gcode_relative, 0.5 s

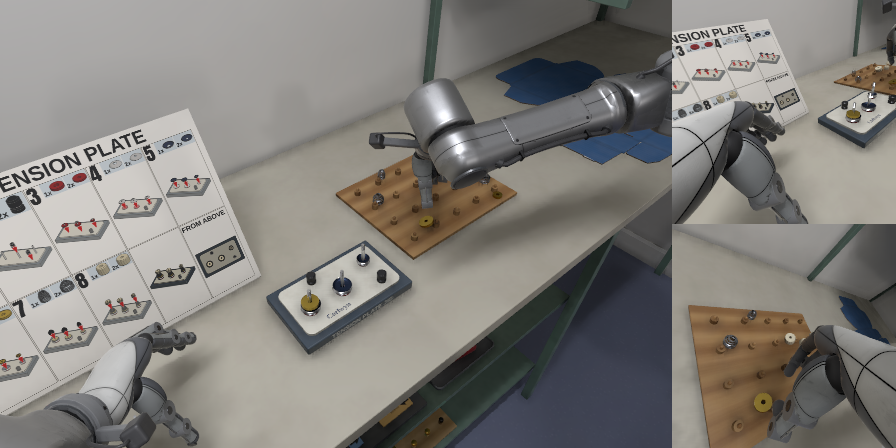R 565 -375 74, -11 3 -99, 57 -81 -9, 21, tips 15 25 122, 17 76 124, 7 47 80, -11 44 71. L 532 127 78, -6 -45 -89, -91 40 -15, 104, tips 9 10 133, 25 -112 135, 6 -113 135, -11 -113 131. Base. Camera 189 160 601, 56 -47 -68, -67 -74 -4

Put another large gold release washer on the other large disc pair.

T1 G91 G1 X-2.8 Y0.5 Z-21.3 A0.1 B0.2 C-0.1 S20.4
